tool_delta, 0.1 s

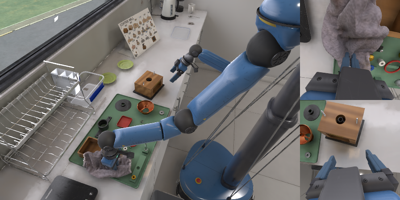R 155 765 977, -52 85 6, 11 0 99, 94. L -161 855 395, 0 100 0, 34 0 94, 8. Base. Camera 1737, 1 71 70, 100 -1 0

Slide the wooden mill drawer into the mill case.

L500500490500500500499 B500500500
